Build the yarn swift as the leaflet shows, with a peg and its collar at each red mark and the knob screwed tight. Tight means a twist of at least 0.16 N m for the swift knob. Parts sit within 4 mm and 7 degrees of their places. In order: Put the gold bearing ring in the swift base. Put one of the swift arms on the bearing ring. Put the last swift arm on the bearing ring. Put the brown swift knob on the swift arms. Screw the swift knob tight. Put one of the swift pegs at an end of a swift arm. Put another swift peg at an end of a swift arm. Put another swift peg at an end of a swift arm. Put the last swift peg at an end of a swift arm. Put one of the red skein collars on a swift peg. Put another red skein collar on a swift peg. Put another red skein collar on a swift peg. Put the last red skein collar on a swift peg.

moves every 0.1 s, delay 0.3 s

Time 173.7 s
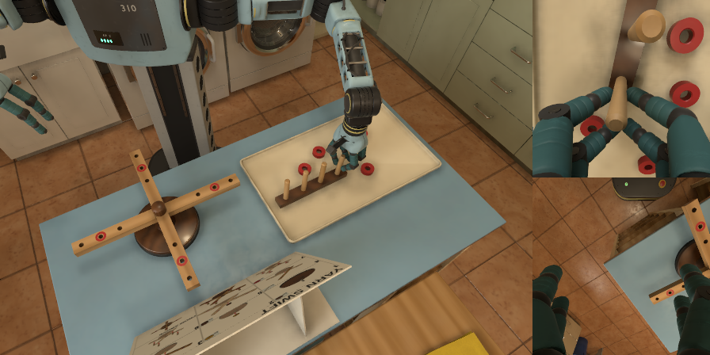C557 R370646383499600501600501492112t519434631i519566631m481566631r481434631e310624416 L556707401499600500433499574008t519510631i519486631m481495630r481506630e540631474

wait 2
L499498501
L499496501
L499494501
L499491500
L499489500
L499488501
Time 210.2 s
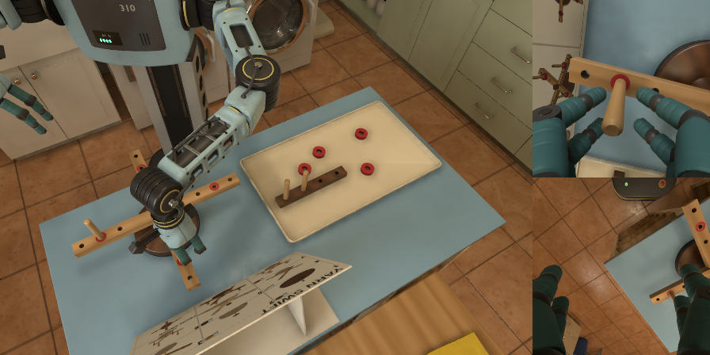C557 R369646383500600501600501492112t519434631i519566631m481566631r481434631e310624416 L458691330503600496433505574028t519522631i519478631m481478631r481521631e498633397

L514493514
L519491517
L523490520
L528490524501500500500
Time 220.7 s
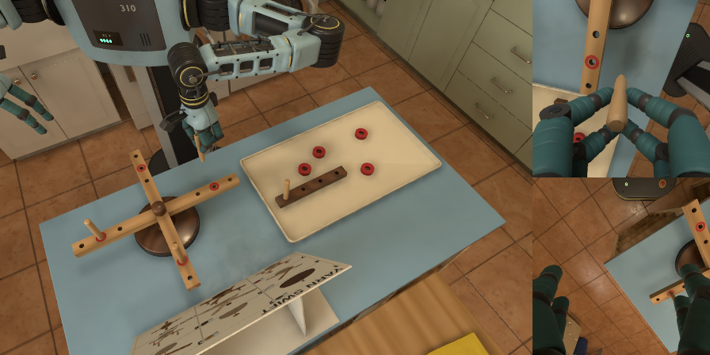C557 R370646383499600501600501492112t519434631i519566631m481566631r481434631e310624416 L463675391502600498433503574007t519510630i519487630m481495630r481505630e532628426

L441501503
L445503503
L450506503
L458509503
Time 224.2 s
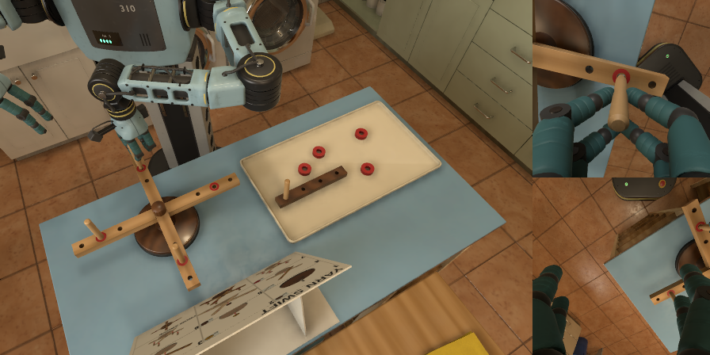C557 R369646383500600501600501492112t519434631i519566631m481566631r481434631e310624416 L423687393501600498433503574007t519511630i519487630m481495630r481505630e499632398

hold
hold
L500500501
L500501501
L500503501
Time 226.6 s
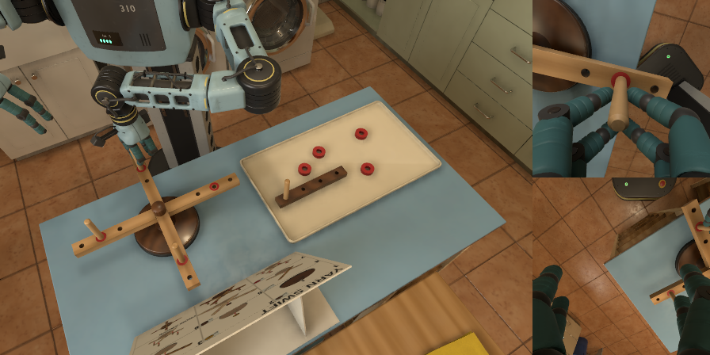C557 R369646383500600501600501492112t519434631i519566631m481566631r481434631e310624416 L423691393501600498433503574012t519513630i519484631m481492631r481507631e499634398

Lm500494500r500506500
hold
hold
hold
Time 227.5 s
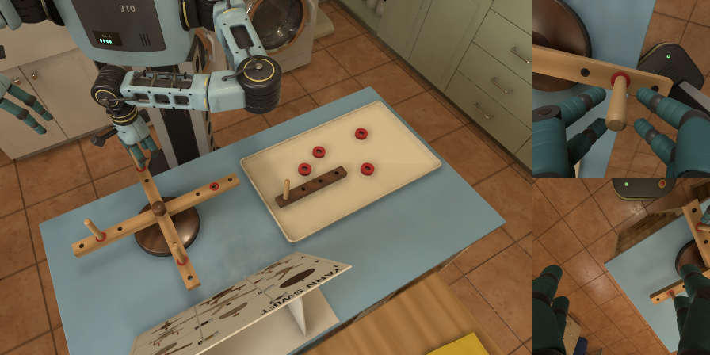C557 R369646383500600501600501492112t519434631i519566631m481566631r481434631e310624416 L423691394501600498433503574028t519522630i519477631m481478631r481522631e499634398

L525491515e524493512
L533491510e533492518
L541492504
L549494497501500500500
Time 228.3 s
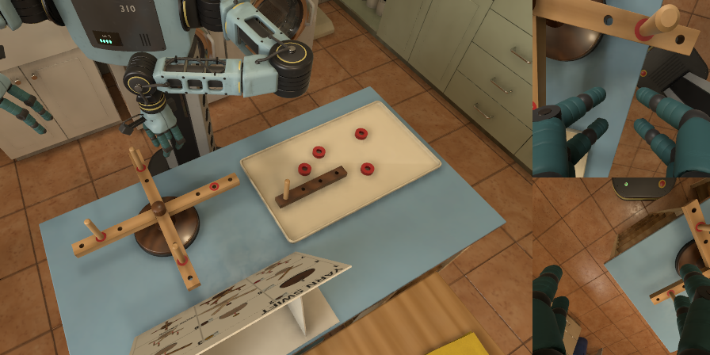C557 R369646383500600501600500492112t519434631i519566631m481566631r481434631e310624416 L443686397500600498433502574028t519522630i519477631m481478631r481522631e519631410

L563495487501500500500
L563496487501500500500
L563497487
L562499488501500500500
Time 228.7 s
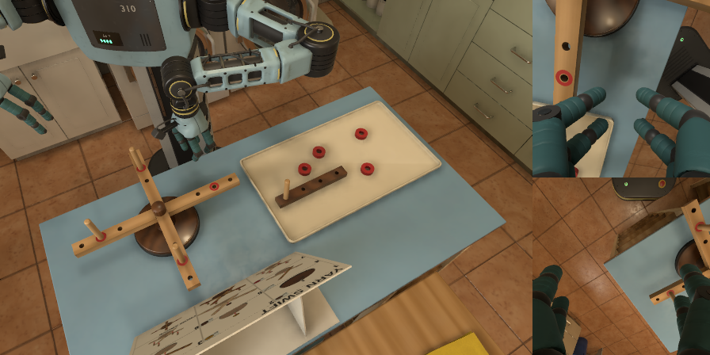C557 R369646383500600501600500492112t519434631i519566631m481566631r481434631e310624416 L460685394499600499433500574028t519522630i519477631m481478631r481522631e529631422

L562501488
L562504488
L562506488
L562508488
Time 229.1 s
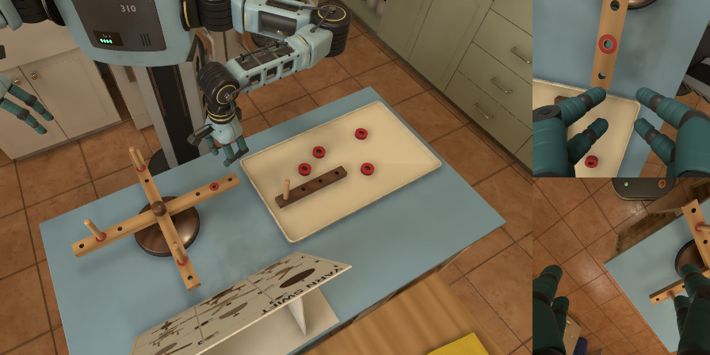C557 R370646383500600501600501492112t519434631i519566631m481566631r481434631e310624416 L483684389498600500433499574028t519522630i519477631m481478631r481522631e539630441

L560508488
L557509489
L552510490
L541514492
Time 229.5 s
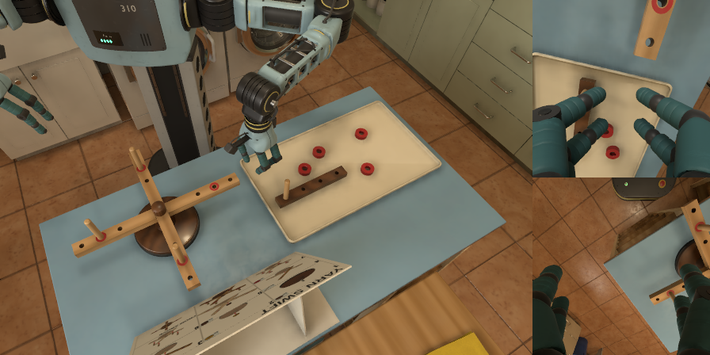C557 R370646383500600501600501492112t519434631i519566631m481566631r481434631e310624416 L502687384498600500433498574028t519522630i519477631m481478631r481522631e541630451

L530517494
L517522497
L508524499
L503527500
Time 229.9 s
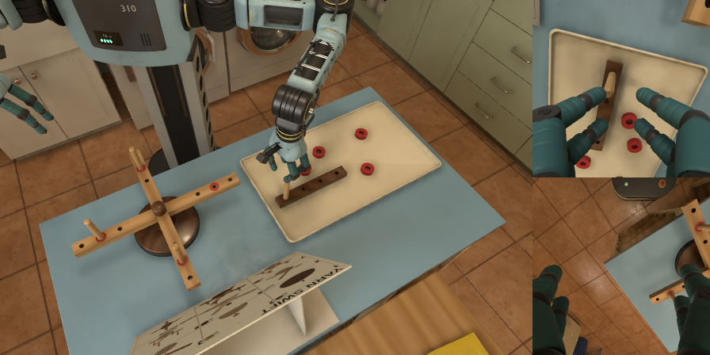C557 R370646383500600501600501492112t519434631i519566631m481566631r481434631e310624416 L516690381498600501433498574028t519522630i519477631m481478631r481522631e541629454

L501527501
L500526501
L500523502
L500518502
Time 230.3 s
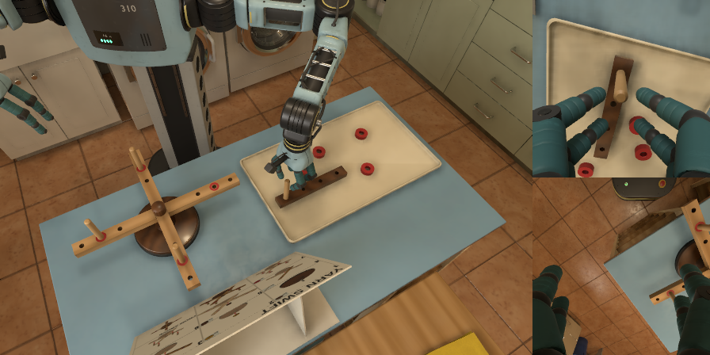C557 R370646383499600501600501492112t519434631i519566631m481566631r481434631e310624416 L519698381499600501433499574028t519522630i519477631m481478631r481522631e541630453

L500513502
hold
L499504501
hold
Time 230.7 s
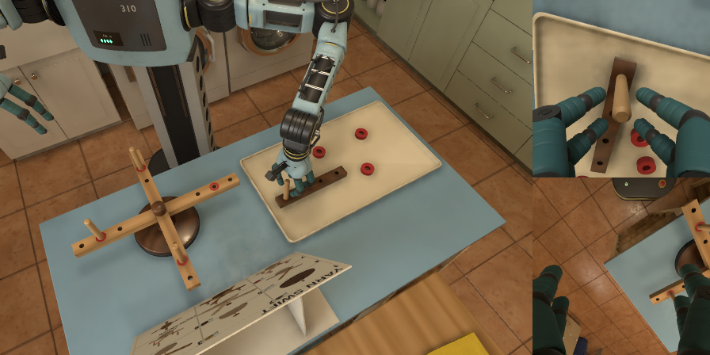C557 R370646383499600501600501492112t519434631i519566631m481566631r481434631e310624416 L519706381499600500433499574028t519522630i519477631m481478631r481522631e541631452

hold
hold
hold
hold
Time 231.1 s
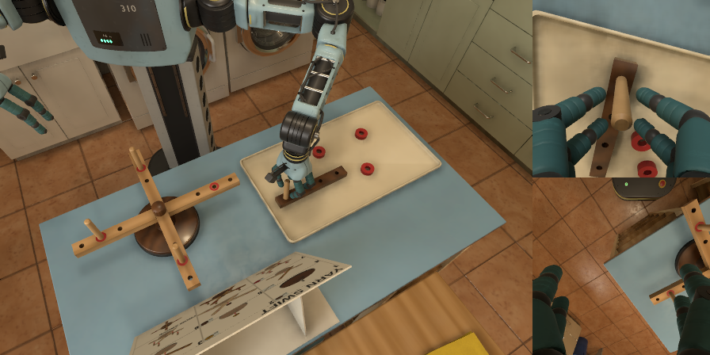C557 R370646383499600501600501492112t519434631i519566631m481566631r481434631e310624416 L519707381499600500433499574028t519522630i519477631m481478631r481522631e541631452

L499498501
L498498501
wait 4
L499499502
hold
Lt500496500i500504500m500504500r500495500
L499499502
Li500504500
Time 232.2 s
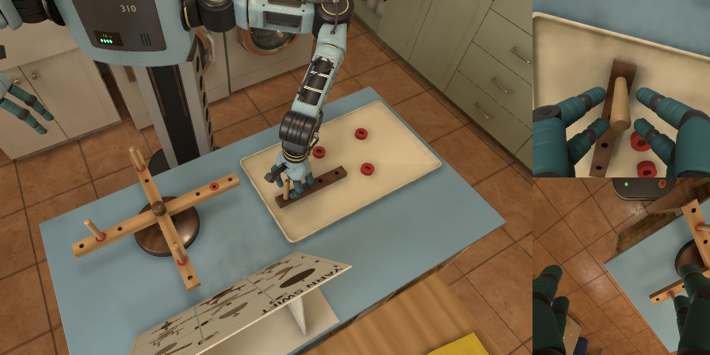C557 R370646383499600501600501492112t519434631i519566631m481566631r481434631e310624416 L519707381499600500433499574028t519522630i519477631m481478631r481522631e541631452

Lt500496500i500504500m500504500r500495500
Li500504500m500504500r500496500
Lt500497500i500504500r500496500
Lt500497500i500504500m500504500r500495500
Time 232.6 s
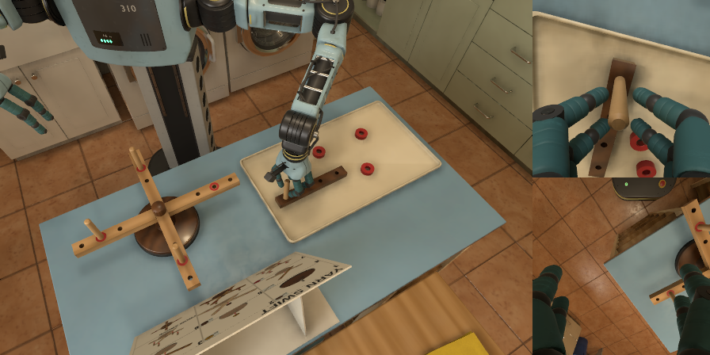C557 R370646383499600501600501492112t519434631i519566631m481566631r481434631e310624416 L519707381499600500433499574021t519518630i519481631m481482631r481517631e541631452

Lt500497500i500504500m500504500
Lt500497500i500504500r500495500
Lt500501500i500499500m500504500r500495500
L499500501i500499500m500504500
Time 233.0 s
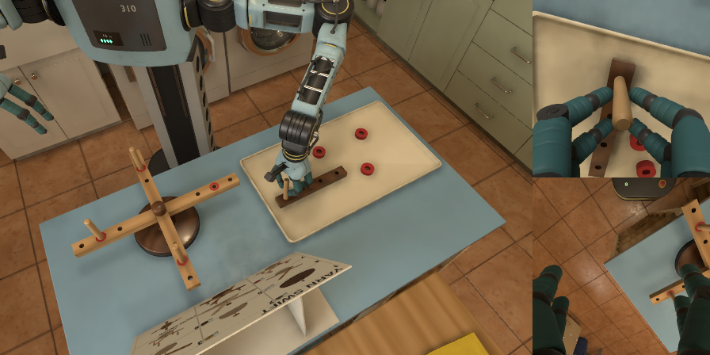C557 R370646383499600501600501492112t519434631i519566631m481566631r481434631e310624416 L519707381499600500433499574014t519515630i519485631m481485631r481513631e541631452

Lr500495500
Lm500504500
L499499501t500501500m500504500
Lm500504500
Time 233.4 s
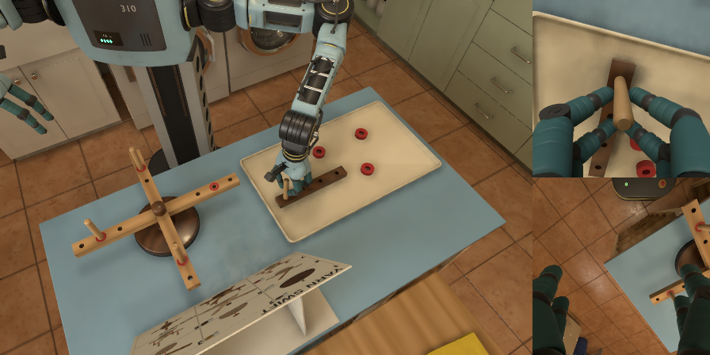C557 R370646383499600501600501492112t519434631i519566631m481566631r481434631e310624416 L519707381499600500433499574013t519515631i519485631m481490631r481508631e541631452

Lt500497499i500506498m500505498r500494497
Lt500488496i500519492m500517491r500481490
Lt500496501i500505500m500503500r500498500
Lt500497499i500507498m500509496r500491496
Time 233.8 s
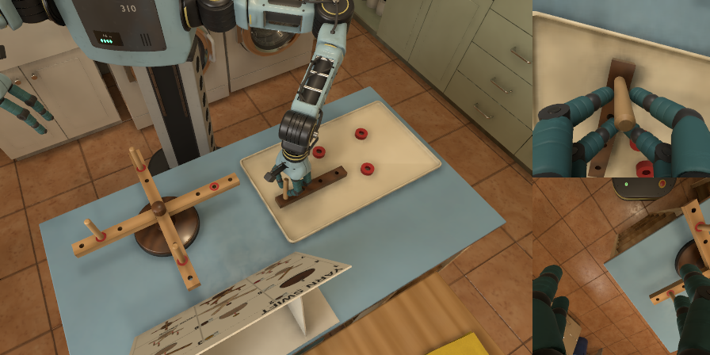C557 R370646383499600501600501492112t519434631i519566631m481566631r481434631e310624416 L519707381499600500433499574013t519515630i519486631m481492631r481506631e541631452

Lt500489494i500519490m500521488r500479487
Lt500480489i500531481m500532478r500468477
Lt500480489i500531480m500532477r500468476
Lr500468477
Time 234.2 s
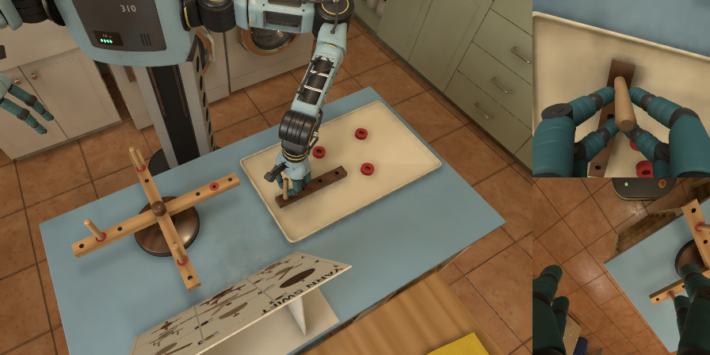C557 R370646383499600501600501492112t519434631i519566631m481566631r481434631e310624416 L519707381499600500433499574010t519514631i519487631m481493631r481505631e541631452

Li500530481
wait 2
L499497501
L500496501
L500493501
L500490501
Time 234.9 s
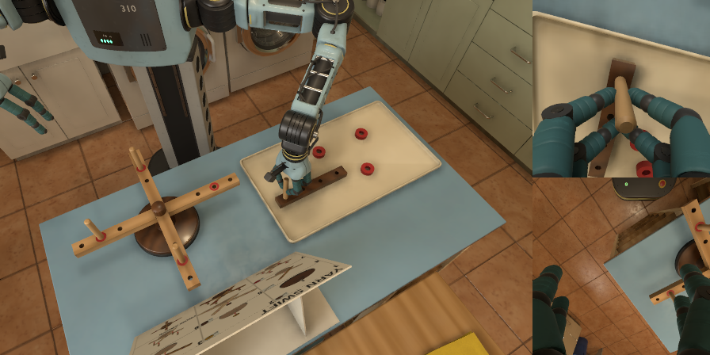C557 R370646383499600501600501492112t519434631i519566631m481566631r481434631e310624416 L519707381499600500433499574007t519512629i519489630m481494631r481504631e541631452

L499488502
L499487502
L499487502
L499488501
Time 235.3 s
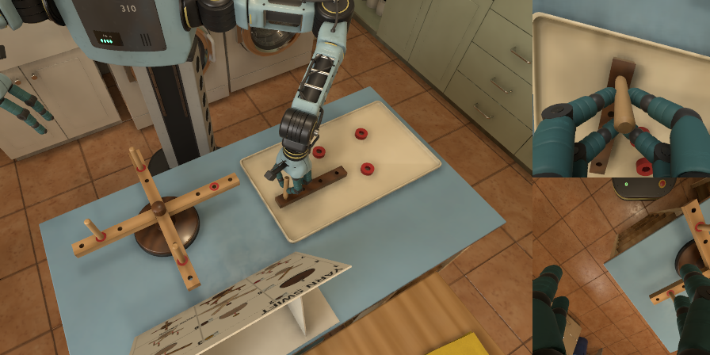C557 R370646383499600501600501492112t519434631i519566631m481566631r481434631e310624416 L519705381499600500433499574007t519512629i519489630m481494631r481504631e541631453

L499490501
L499492501
L499494501
hold
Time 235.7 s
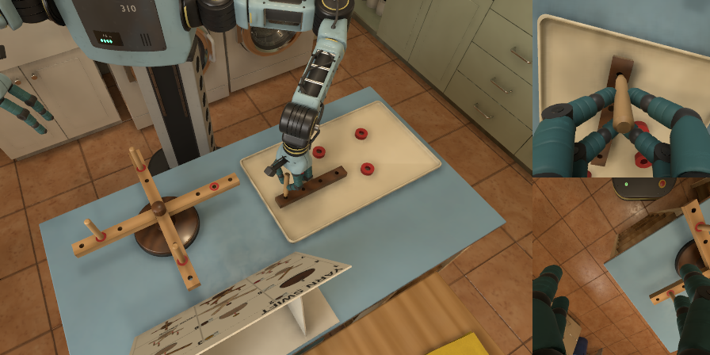C557 R370646383499600501600501492112t519434631i519566631m481566631r481434631e310624416 L519701381499600500433499574007t519512629i519489630m481494631r481504631e541630454

hold
hold
hold
L499496501
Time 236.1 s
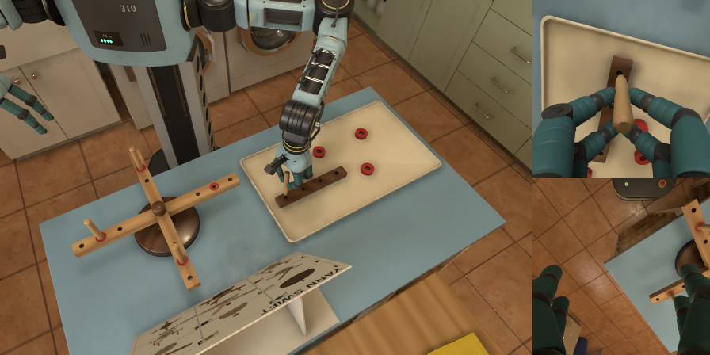C557 R370646383499600501600501492112t519434631i519566631m481566631r481434631e310624416 L519699381499600500433499574007t519512629i519489630m481494631r481504631e541630454

L499491501
L499484502
L499478502501500500500
L499470502
L499464501
L495462501501500500500
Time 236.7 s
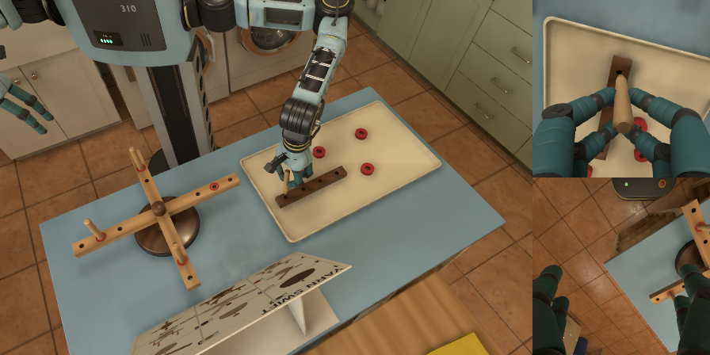C557 R370646383499600501600501492112t519434631i519566631m481566631r481434631e310624416 L519697381499600500433499574007t519512629i519489630m481494631r481504631e541630454

L490463501
L481467499501500501500
L472472498
L461479497
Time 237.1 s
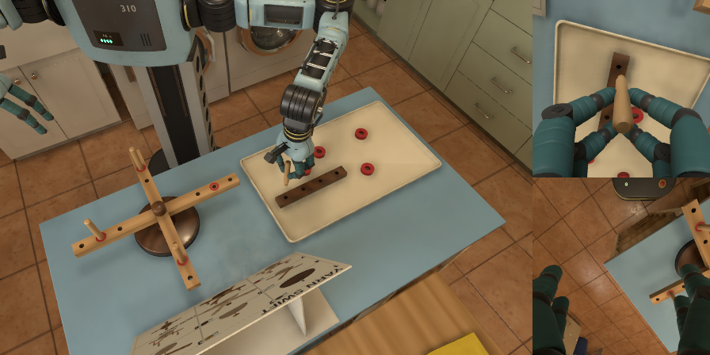C557 R370646383499600501600501492112t519434631i519566631m481566631r481434631e310624416 L518687382499600501433499574007t519512629i519489630m481494631r481504631e541629455

L453484496
L447489497
L443492497
L443495498
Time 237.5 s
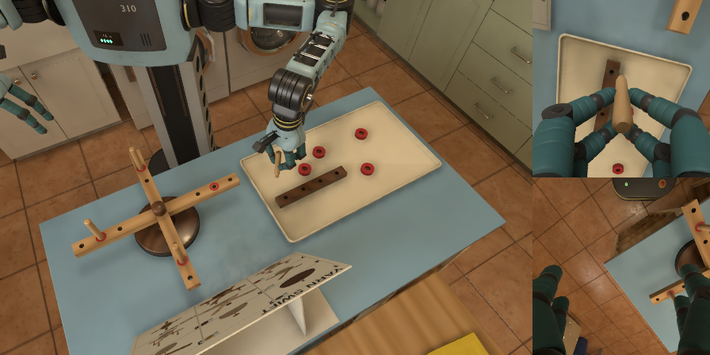C557 R370646383499600501600501492112t519434631i519566631m481566631r481434631e310624416 L511678381498600502433498574007t519512629i519489630m481494631r481504631e541629451

L444498498
L448502499e487501464
L453506500
L462510500
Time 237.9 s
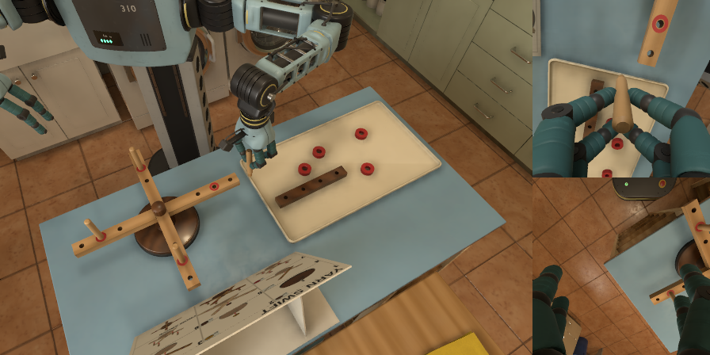C557 R370646383499600501600501492112t519434631i519566631m481566631r481434631e310624416 L492675379499600502433498574007t519512629i519489630m481494631r481504631e537630437

L470512501
L480514501
L487514501
L492513501
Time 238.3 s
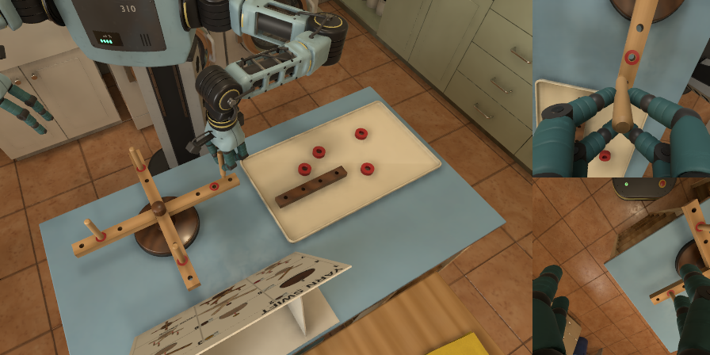C557 R369646383499600501600501492112t519434631i519566631m481566631r481434631e310624416 L478677379499600502433498574007t519512629i519489630m481494631r481504631e534631430

L496512501500500500500
L498510501
L499508501t500482491i500531480
L499506501
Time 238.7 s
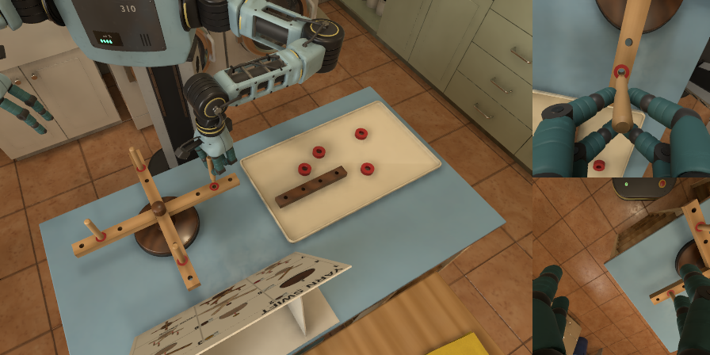C557 R369646383499600501600501492112t519434631i519566631m481566631r481434631e310624416 L473681379498600502433497574007t519512629i519489630m481494631r481504631e532632427

L499504501
hold
L500501501
hold
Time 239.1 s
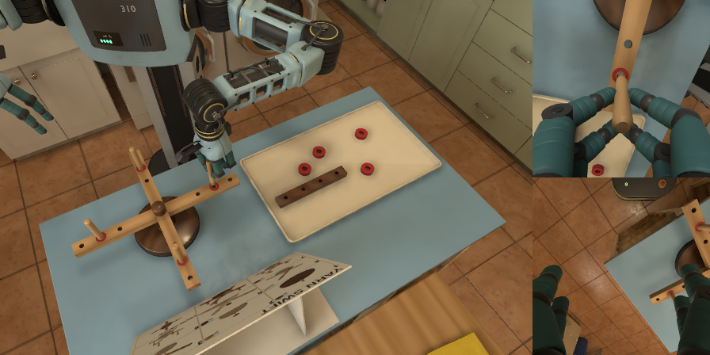C557 R369646383500600501600501492112t519434631i519566631m481566631r481434631e310624416 L472684379498600502433497574007t519512629i519489630m481494631r481504631e532633426

hold
hold
hold
L499500501
L499501501
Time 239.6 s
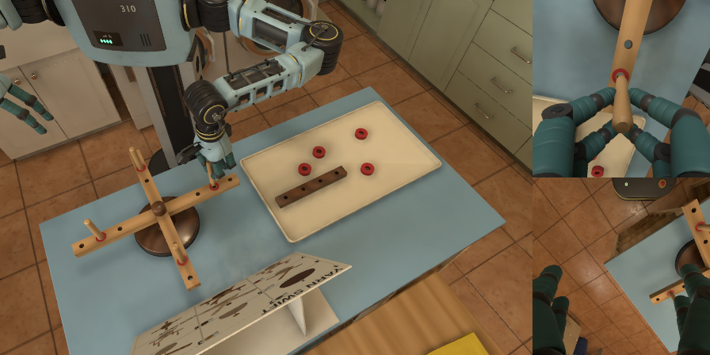C557 R369646383500600501600501492112t519434631i519566631m481566631r481434631e310624416 L472685379498600502433497574007t519512629i519489630m481494631r481504631e532633427

L500502501
L500503501
L501503501
L501503501
L500503501
L500504501
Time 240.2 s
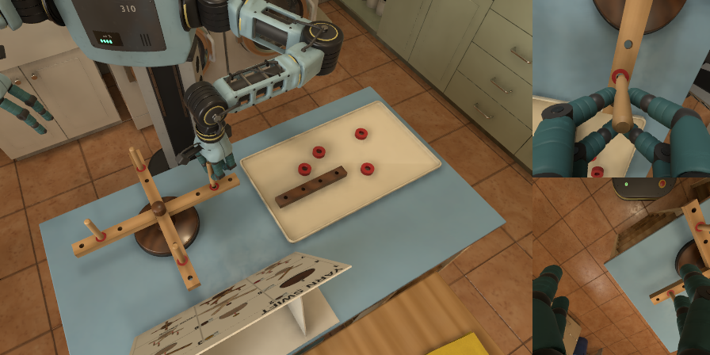C557 R369646383500600501600501492112t519434631i519566631m481566631r481434631e310624416 L472686379498600502433497574007t519512629i519489630m481494631r481504631e532633427

L500504501
L500503502
L500502502
hold
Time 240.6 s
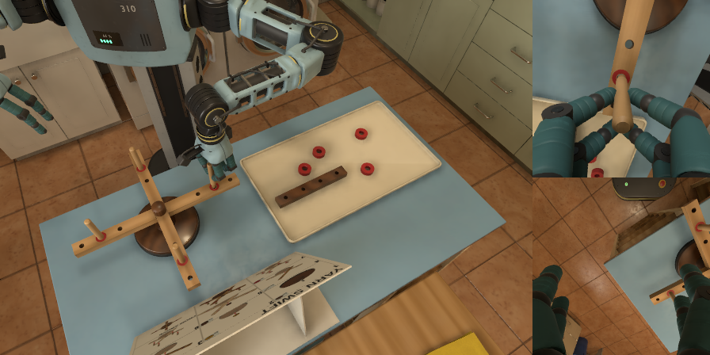C557 R369646383500600501600501492112t519434631i519566631m481566631r481434631e310624416 L473687379498600502433497574007t519512629i519489630m481494631r481504631e532634427

hold
hold
L500501501
L500502501
L500503501
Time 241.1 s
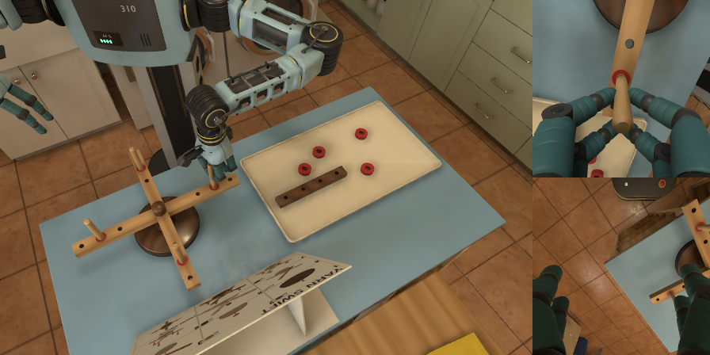C557 R369646383500600501600501492112t519434631i519566631m481566631r481434631e310624416 L473688379498600502433497574007t519512629i519489630m481494631r481504631e532634427

L500504501
L500505501
L500506501
L499505501
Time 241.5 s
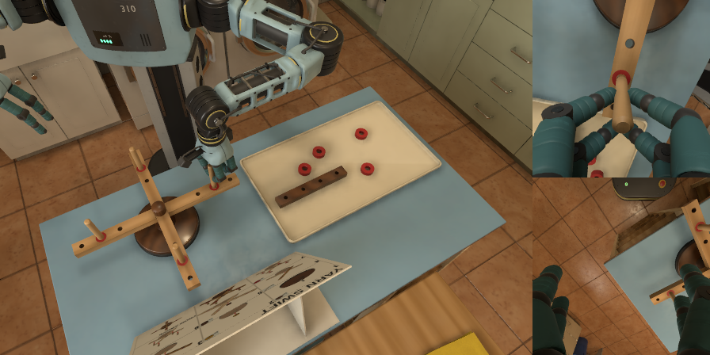C557 R369646383500600501600501492112t519434631i519566631m481566631r481434631e310624416 L473689379498600502433497574007t519512629i519489630m481494631r481504631e532634427

L499505501
L499504501
L500503501
hold
